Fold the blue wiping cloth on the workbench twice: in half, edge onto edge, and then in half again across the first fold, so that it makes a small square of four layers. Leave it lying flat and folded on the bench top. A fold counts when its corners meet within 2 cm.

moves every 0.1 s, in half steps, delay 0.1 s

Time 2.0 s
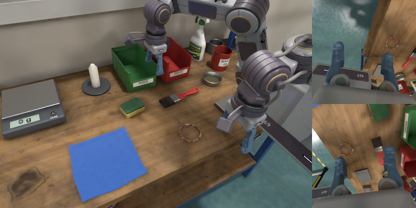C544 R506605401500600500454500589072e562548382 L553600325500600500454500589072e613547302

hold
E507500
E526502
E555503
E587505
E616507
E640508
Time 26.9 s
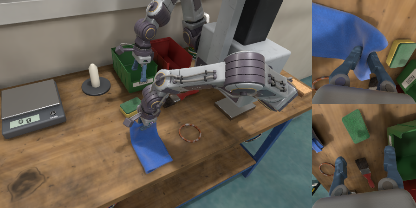C544 R492628420488599493454500589072e531543468 L497654375480597516456476586006e556568346

L510484478516500505500
L520468458529502510500
L525466447535502513500
L523476453533502512500
L519486464528502511500
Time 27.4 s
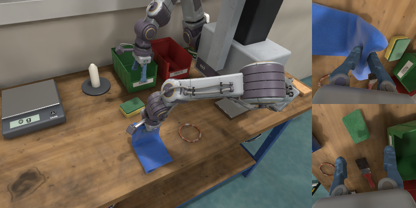C544 R492628420488599493454500589072e531543468 L500649369475592530458462582006e563568337

L516492468527502510500
L517498466525502509500
L516506465525502509500
L517512466525502509500
L517516466525502509500
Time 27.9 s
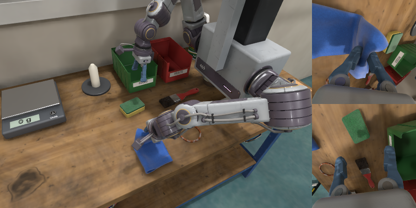C544 R492628420488599493454500589072e531543468 L504649361469582548463443573006e575575323

L517520466527502510500
L516524468527502510500
L515526469527502510500
L515528469528502511500
L517536466533504512500
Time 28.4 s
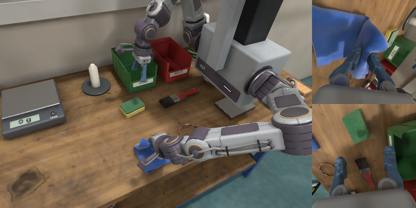C544 R492628420488599493454500589072e531543468 L507653355465571562468429563006e580582316

L518542462536504514500
L516536468530502512500
L510524480520500510520
L505510492
L501502496503500502500
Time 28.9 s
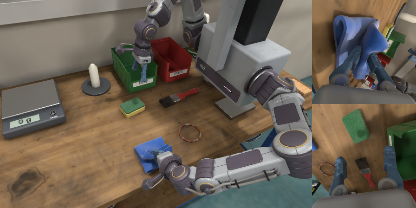C544 R492628420488599493454500589072e532543468 L510660349461554575475416548006e584594311

L501496496
L504494491
L513486477
L522476459498500499500
L529460445492500497500
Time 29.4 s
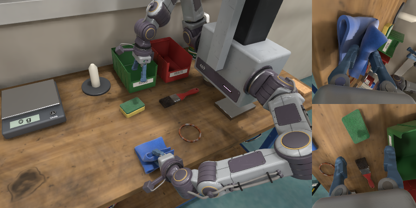C544 R492628420488599494454500589072e531543468 L511659347461553575476415547023e586595311

L528452442486498493500
L501458462479500489500e506456509
L467472488474500485500
L439484513472502484500
L429496525472502484500
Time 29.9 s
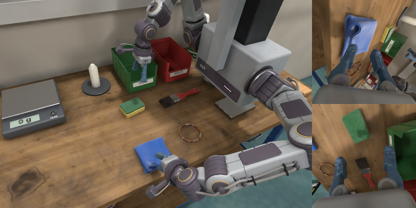C544 R492628420488599493454500589072e531543468 L512651338465564568470423557026e589587311

L444524523475500486500
L464552519480500490500
L485566512487500494500
L496564507
L499544502
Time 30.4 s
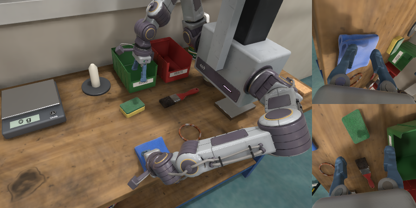C544 R492628420488599494454500589072e531543468 L503658343471576558465435568026e575585318

hold
hold
hold
L503476499
L508448495500500500516
L518426490
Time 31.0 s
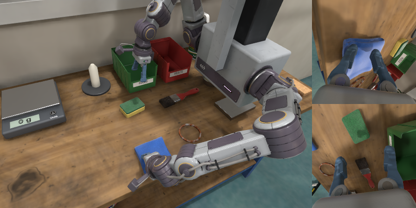C544 R492628420488599494454500589072e531543468 L503661342471577557465436568025e573587318

L533422483500500500531
R500500500 L557426475
L578432468500500500527
L584446466
L580460469501500498517
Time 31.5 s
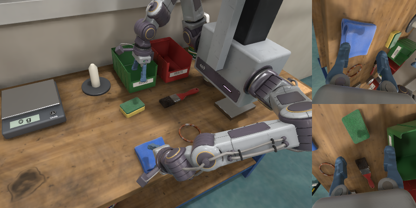C544 R492628420488599493454500589072e531543468 L511646339470577557465436568055e585577316

L575470473
L570474474501502498500
L550482482
hold
L508498498
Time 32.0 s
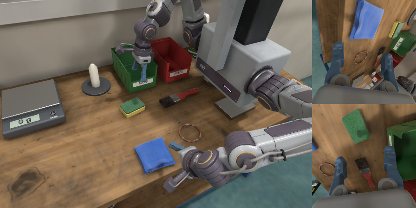C544 R492628420488599493454500589072e531543468 L526639332470576557465436568072e601574315

hold
hold
hold
hold
hold
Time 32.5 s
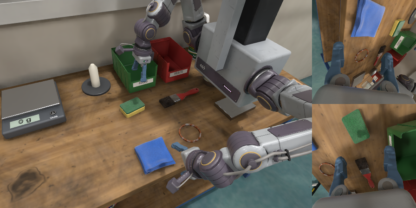C544 R492628420488599494454500589072e531543468 L527639332471577557465436568072e601574315

hold
hold
hold
hold
hold
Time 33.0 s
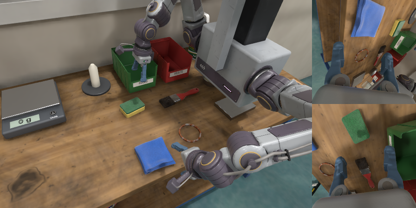C544 R492628420488599494454500589072e531543468 L527639332471577557465436568072e601574315

done
